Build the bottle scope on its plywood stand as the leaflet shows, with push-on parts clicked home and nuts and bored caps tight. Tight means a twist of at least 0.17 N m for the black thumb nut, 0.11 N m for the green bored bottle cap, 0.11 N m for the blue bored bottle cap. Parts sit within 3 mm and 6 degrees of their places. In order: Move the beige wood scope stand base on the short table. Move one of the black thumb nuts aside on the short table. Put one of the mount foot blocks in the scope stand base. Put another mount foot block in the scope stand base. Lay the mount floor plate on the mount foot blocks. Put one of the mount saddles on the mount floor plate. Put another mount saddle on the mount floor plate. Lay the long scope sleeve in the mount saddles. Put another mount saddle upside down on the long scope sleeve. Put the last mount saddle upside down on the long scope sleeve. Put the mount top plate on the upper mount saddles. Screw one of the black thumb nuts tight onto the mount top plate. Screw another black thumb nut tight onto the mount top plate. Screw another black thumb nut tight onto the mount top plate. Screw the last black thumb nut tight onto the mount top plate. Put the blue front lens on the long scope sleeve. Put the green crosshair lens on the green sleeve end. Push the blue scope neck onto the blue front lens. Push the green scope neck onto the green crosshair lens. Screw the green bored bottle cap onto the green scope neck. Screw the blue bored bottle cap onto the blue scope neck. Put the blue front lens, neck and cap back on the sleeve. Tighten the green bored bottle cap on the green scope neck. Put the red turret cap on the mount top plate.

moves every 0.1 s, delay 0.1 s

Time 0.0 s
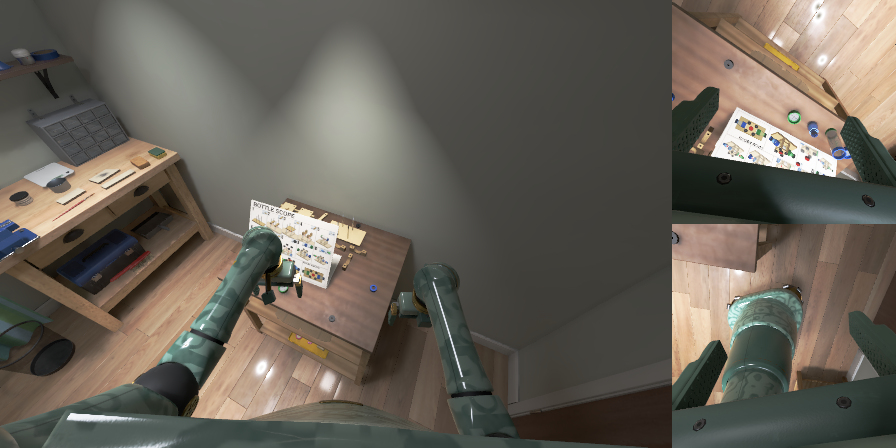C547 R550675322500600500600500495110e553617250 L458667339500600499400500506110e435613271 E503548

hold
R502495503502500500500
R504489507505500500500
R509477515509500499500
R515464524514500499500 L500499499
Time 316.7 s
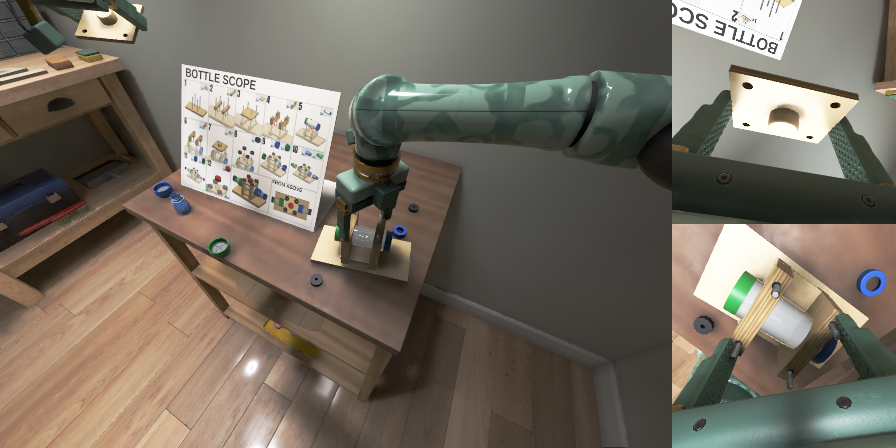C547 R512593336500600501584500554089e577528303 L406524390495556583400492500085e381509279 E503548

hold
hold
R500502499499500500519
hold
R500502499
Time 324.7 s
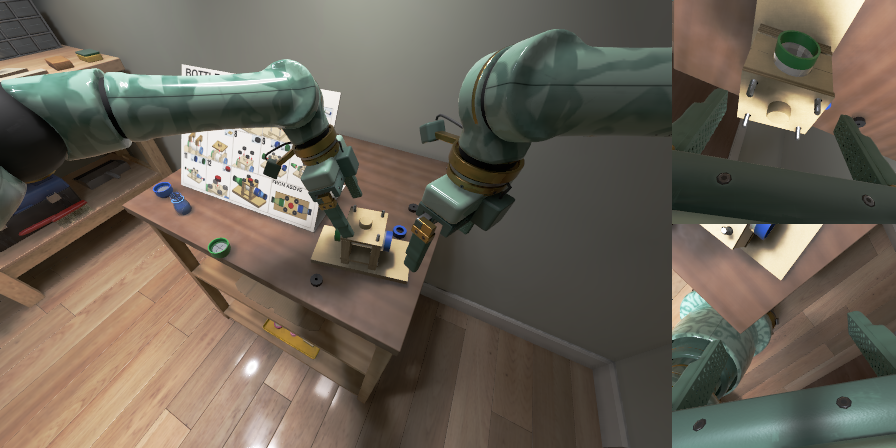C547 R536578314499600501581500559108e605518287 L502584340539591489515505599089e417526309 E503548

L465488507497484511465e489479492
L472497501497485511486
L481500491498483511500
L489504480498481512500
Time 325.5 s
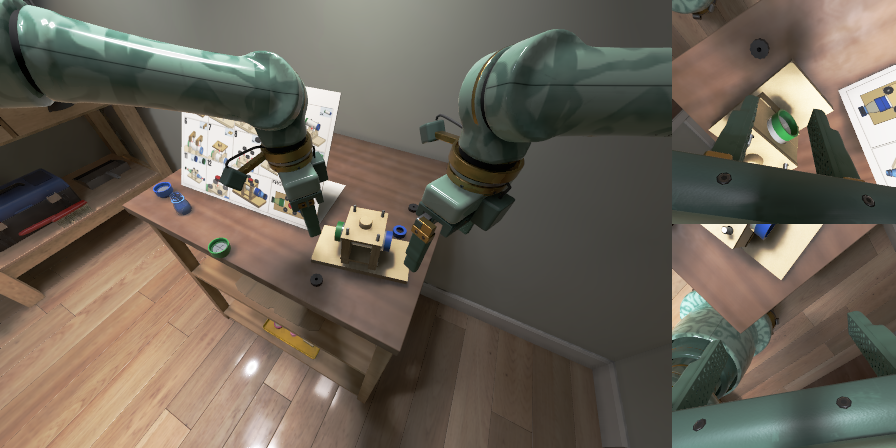C547 R536579314499600501581500559108e605518287 L487591329510600498459506591046e420511305 E503548

L504531477501487507500
L503519485500492504500
L501509493500496502500
hold
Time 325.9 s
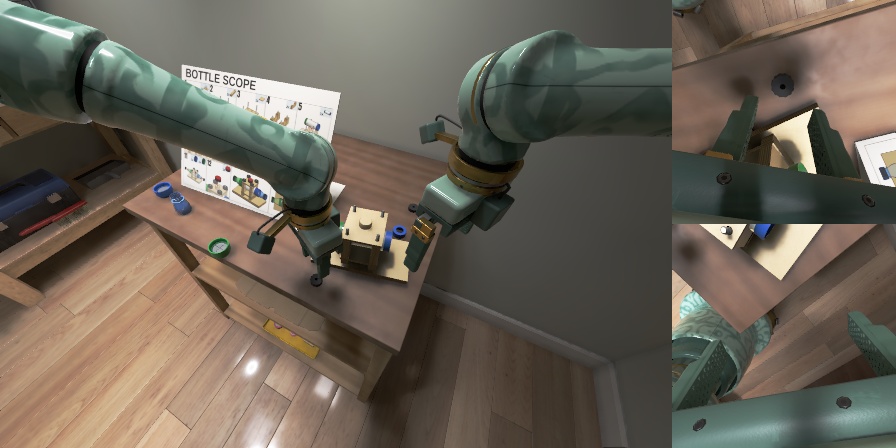C547 R536579314499600501581500559108e604518287 L489603321500600500444500583046e428511307 E503548

hold
hold
hold
L499505499
L499511499
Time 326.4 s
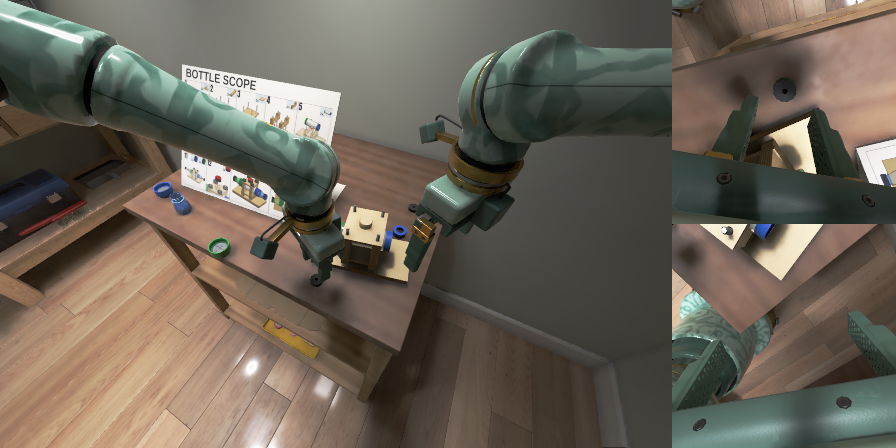C547 R536579314499600501581500559108e605518287 L489604321500600500443500582046e428511307 E503548

L498517499
L498519499
L499518499
L499514500
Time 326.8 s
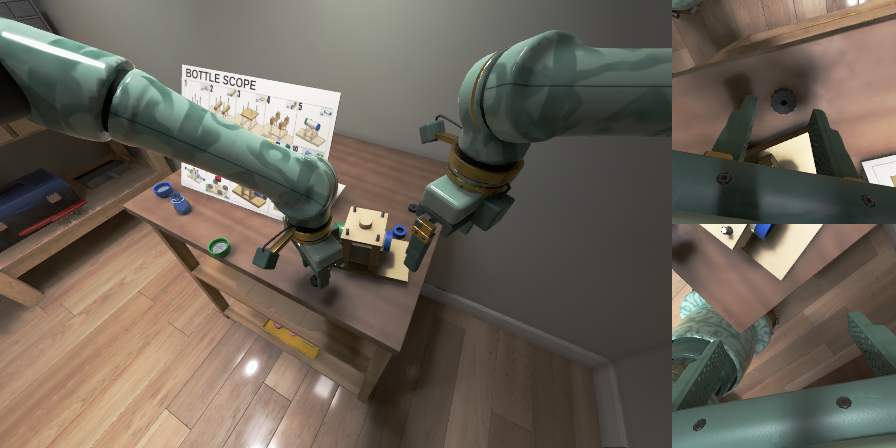C547 R536579314499600501581500559108e605518287 L488611320500600500443500582046e428516308 E503548

L499511499
L500509499
hold
hold
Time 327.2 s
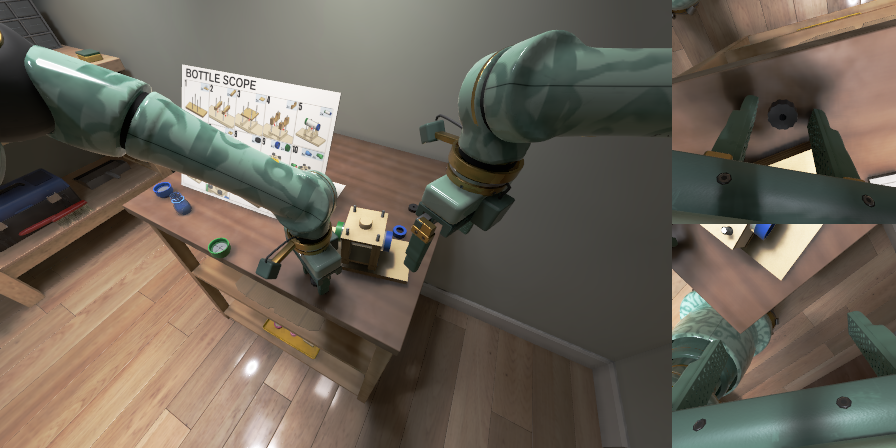C547 R536579314499600501581500559108e605518287 L488616320500600500443500582046e429519310 E503548

hold
L500500500500500500460
L500500500500500500460
L500500499500500500468
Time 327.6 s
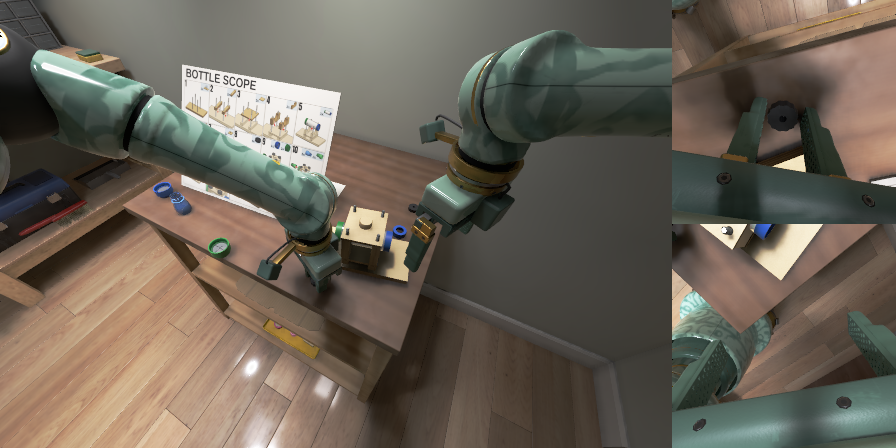C547 R536579314499600501581500559108e605518287 L488617320500600500443500582022e429520310 E503548

L500499499
L500496499
L500492500
L500485500
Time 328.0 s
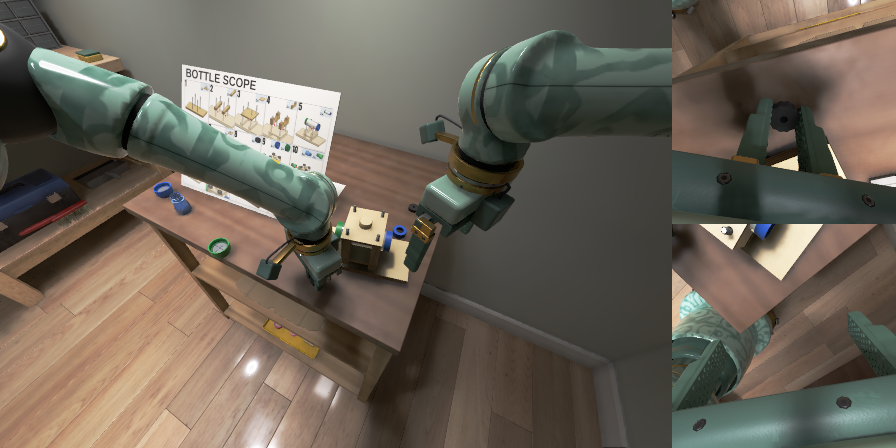C547 R536579314499600501581500559108e605518287 L488616320500600500443500582022e429519310 E503548

L500478499
L500476499
L500482499
L500489500
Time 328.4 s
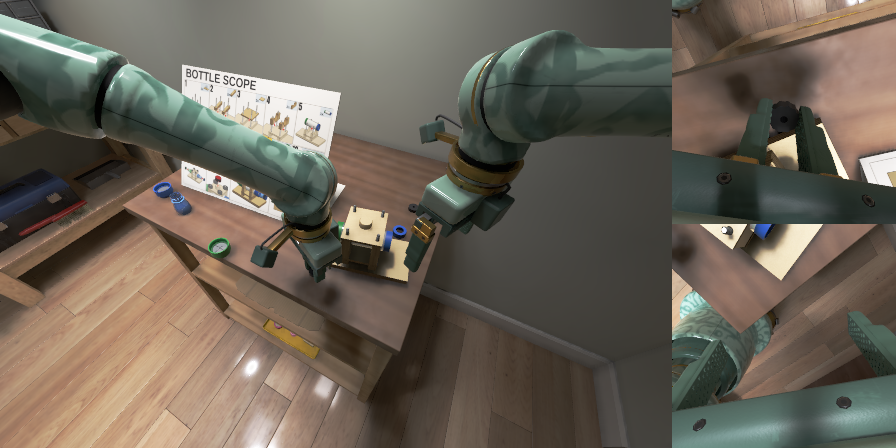C547 R536579314499600501581500559108e605518287 L488607320500600500443500582022e427514308 E503548

hold
hold
hold
R507498499
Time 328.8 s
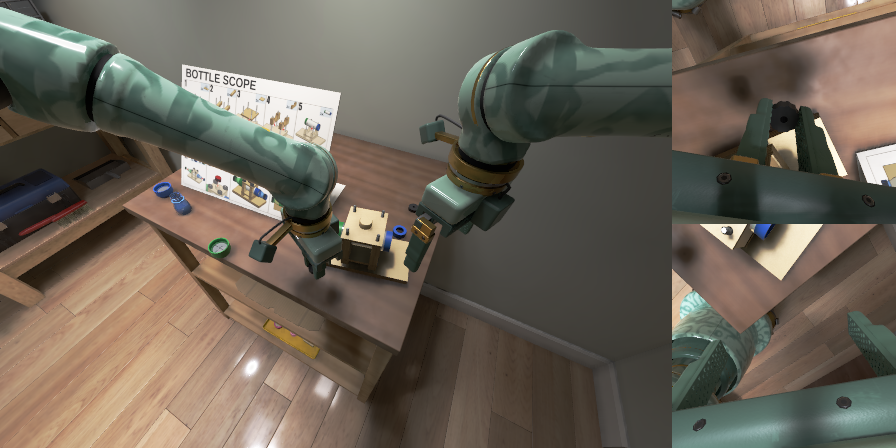C547 R536579314499600501581500559108e605518287 L488605320500600500443500582022e427513307 E503548

R516498499
R529498498 L500499499
R541499497
R550499496
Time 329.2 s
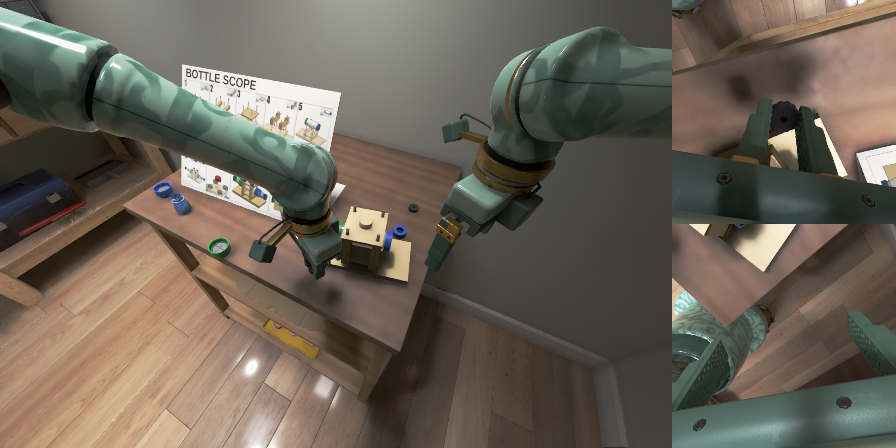C547 R548578313499600501581500559108e614520280 L488605320500600500443500582022e427513307 E503548

R554500496
R553500497
R547500497
R534500497
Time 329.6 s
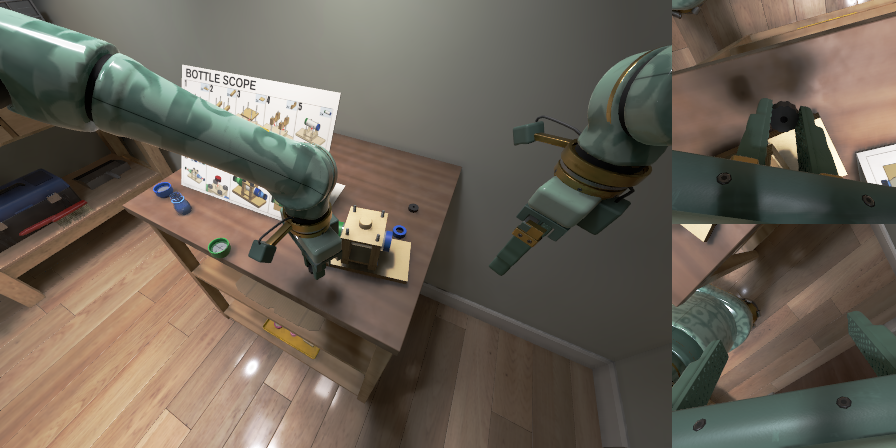C547 R570578312498600501581501559108e626526264 L488605320500600500443500582022e427513307 E503548

R521500498
R509500500
R503500500
hold
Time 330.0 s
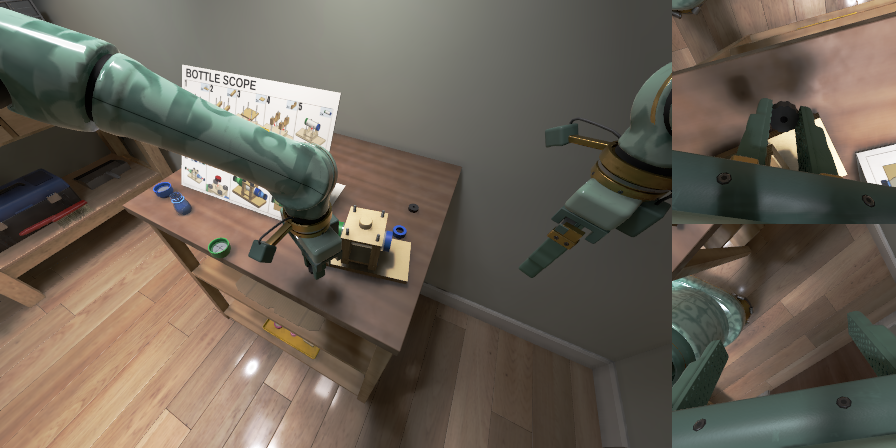C547 R576579311499600501581501559108e628527260 L488605320500600500443500582022e427513307 E503548

hold
hold
Le492512503
Le485526506
Le483532506
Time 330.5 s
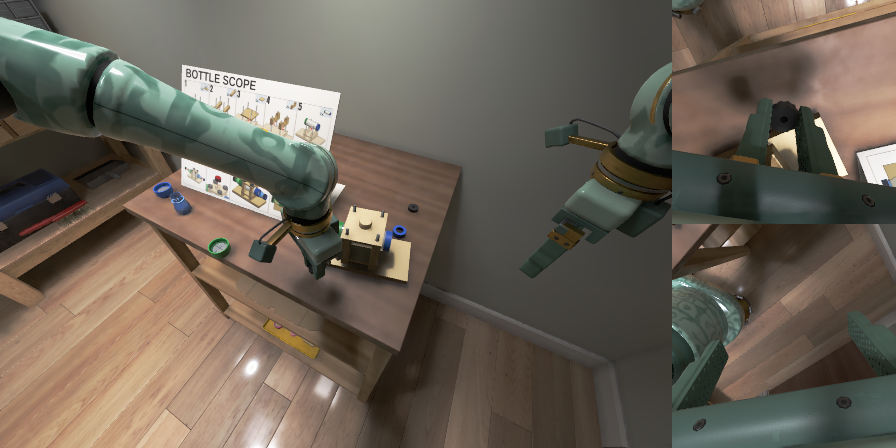C547 R576579311499600501581500559108e628527260 L488605320500600500443500582022e426515308 E503548

Le484535505
Le488537504
Le490531502
hold
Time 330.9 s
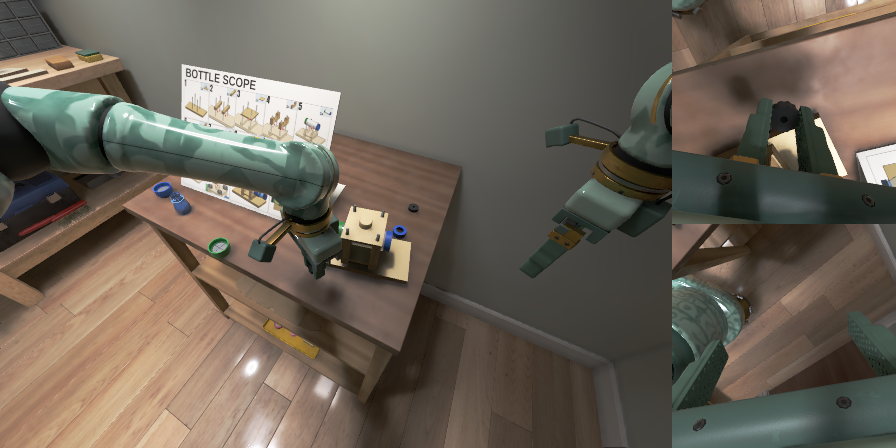C547 R576578311499600501581500559108e629527260 L488605320500600500444500583022e418532310 E503548

hold
hold
hold
L499500500
L503499497500498500500
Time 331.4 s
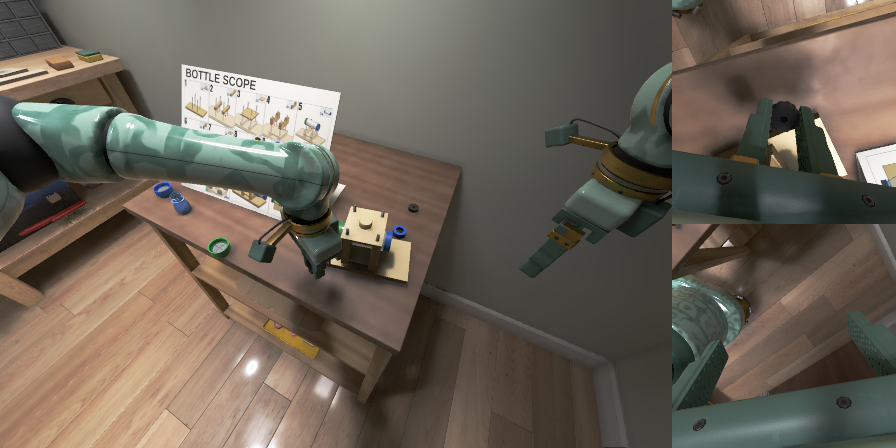C547 R576579311499600501581500559108e629527260 L488605320500600500444500583022e418533310 E503548

L511497492500495500500
L523493483500490500500
L536489473500485500500
L546486467500481499500
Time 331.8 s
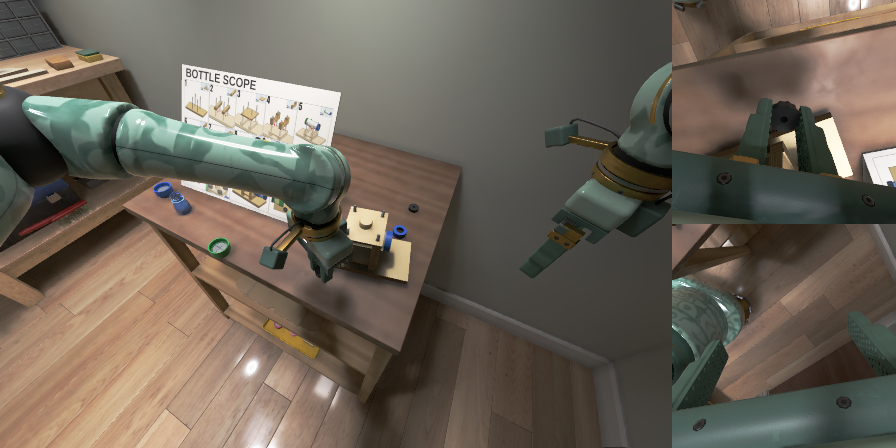C547 R576579311499600501581500559108e629527260 L495603315500600500434500575022e428529311 E503548

L551485464500479499500
L552484465500476499500
L554482468500471499500
L545481485500468499500e544480486
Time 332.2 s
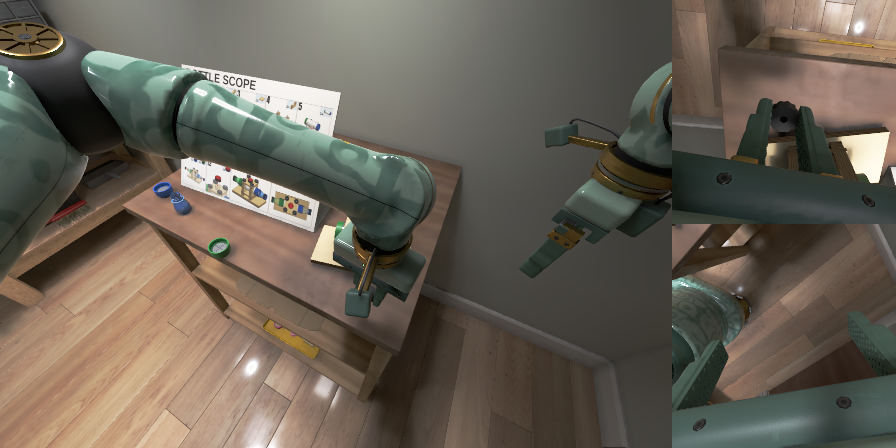C547 R576579311499600501581500559108e628527260 L517597300499600501413499548022e452518308 E503548

L530480512500467499500e524487490
L512480536499468499500
L498481553500470499500
L490482560501473499500
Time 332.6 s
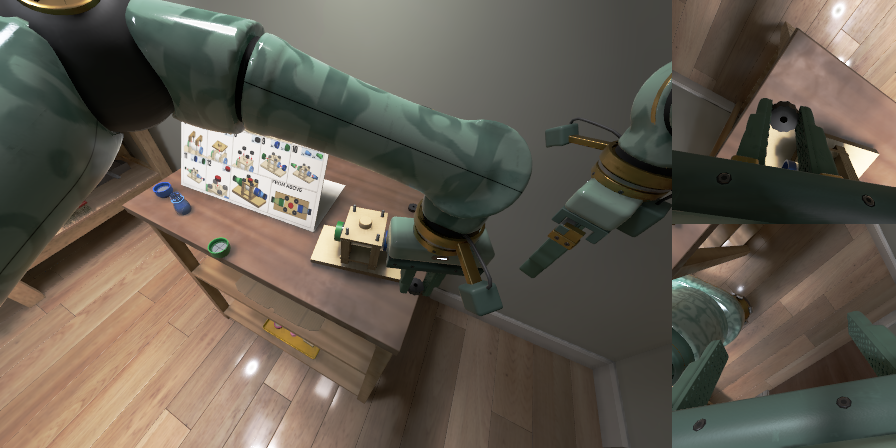C547 R576578311499600501581500559108e628527260 L528588308499600500400499501022e458513305 E503548

L486484562501476499500
L485486559501479500500
L486489554501481500500
L490496538501486500500e503512503
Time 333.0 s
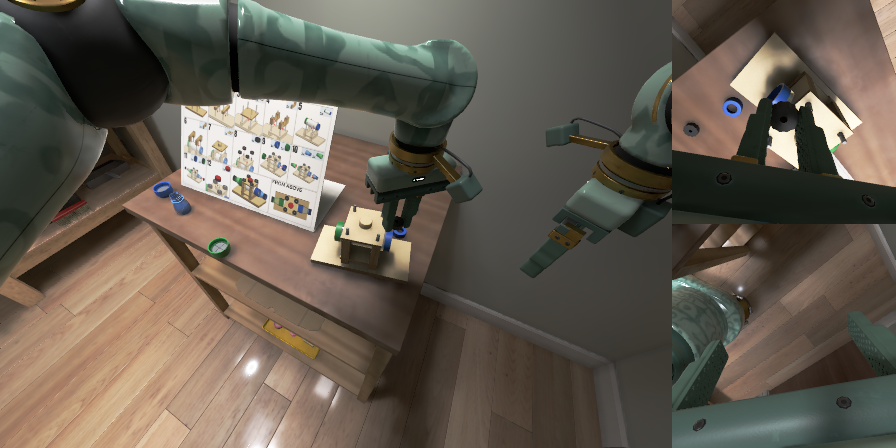C547 R576578311499600501581500559108e629527260 L522582334500600500406500466022e457515306 E503548

L495508519501493500500e502516505
L498512506e500512504
hold
hold
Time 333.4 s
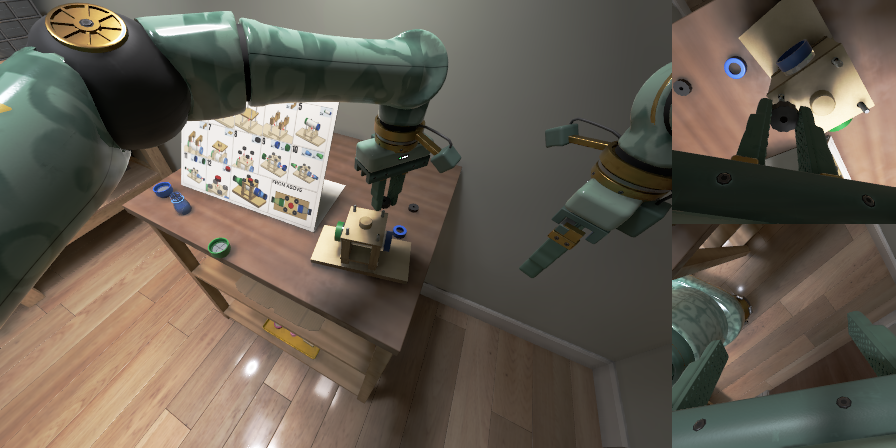C547 R576578311499600501581500559108e628527260 L520585342500600500410500457022e457520308 E503548

L500499499
hold
L501502499
L502504498499500501500
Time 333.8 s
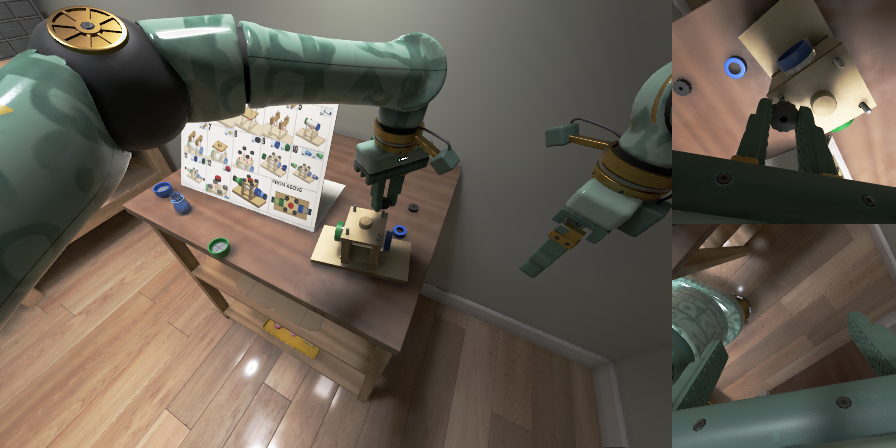C547 R576578311499600501581500559108e628527260 L520585342500600501409500458022e457520308 E503548

L502506498
L501506499
L500506500
L500506500
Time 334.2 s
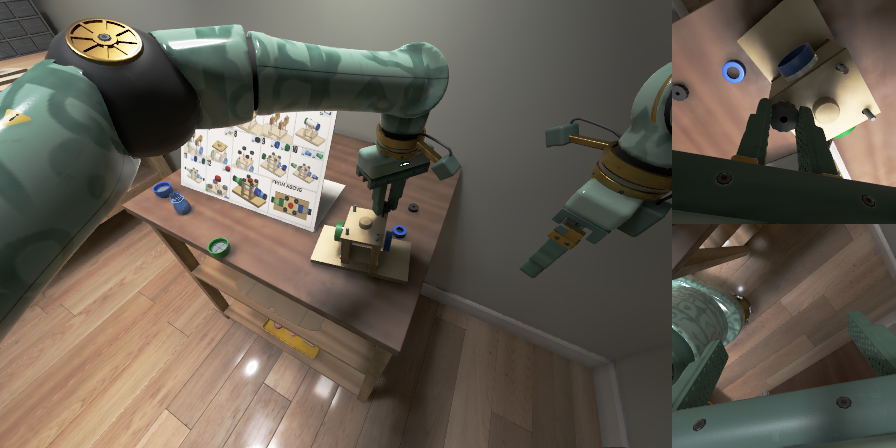C547 R576578311499600501581500559108e628527260 L521587342499600500409499458022e458521308 E503548

L500504499
hold
L500500499
hold
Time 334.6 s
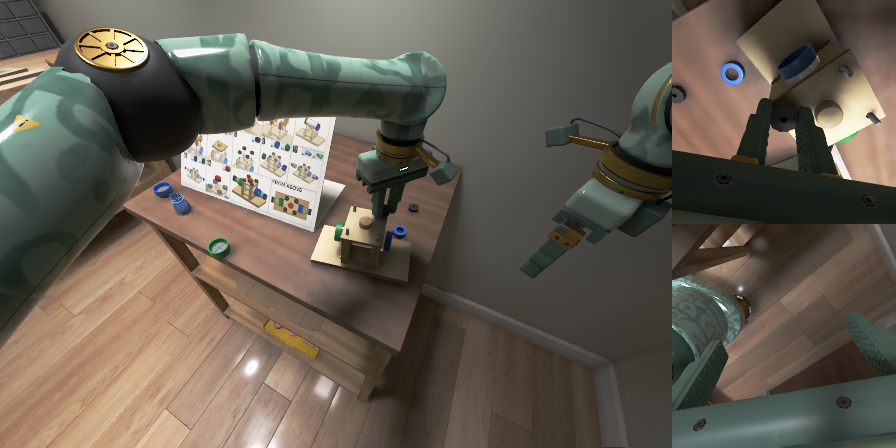C547 R576578311499600501581500559108e628527260 L521589342499600500409499458022e458523308 E503548

hold
L500502499
L500505499500504500500
L500504499500524500500
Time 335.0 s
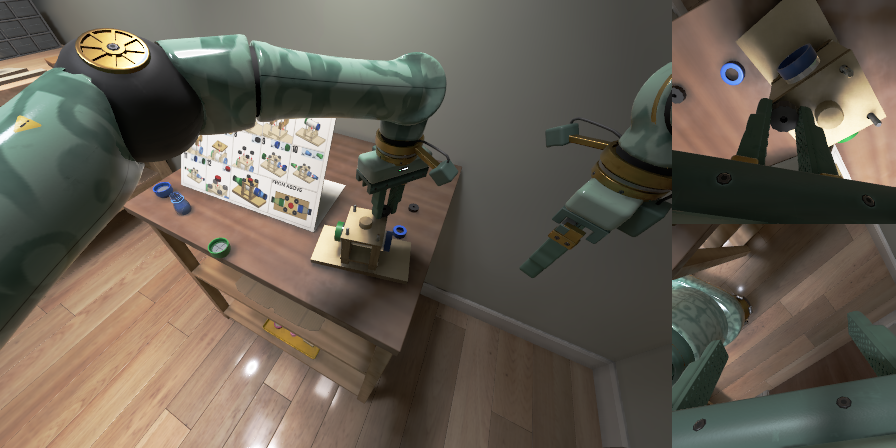C547 R576578311499600501581500559108e628527260 L521590342499600500409499458022e458523308 E503548

L500501499500544500500
L500500499500553500500
L500500499500555500500
L500500499499555500500
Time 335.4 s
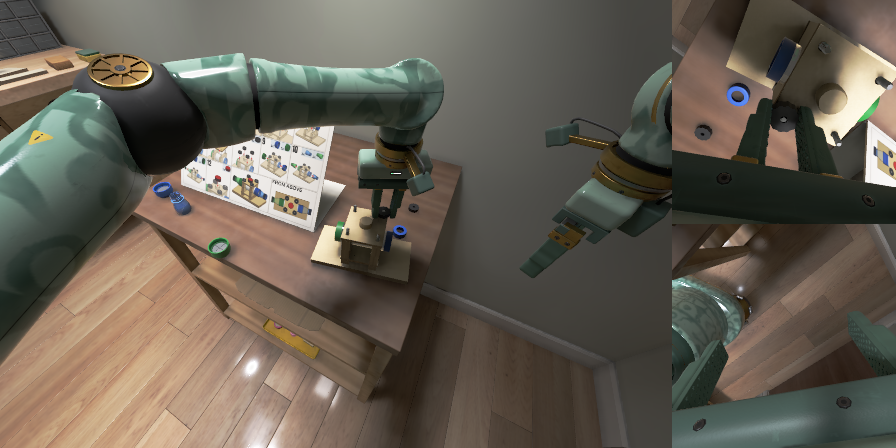C547 R576578311499600501581500559108e629527260 L521591342499600501402499522022e456529310 E503548

L500500499499554500500
L500500499500554500500
L500500499500555500500e499511501
L500500499500555500500
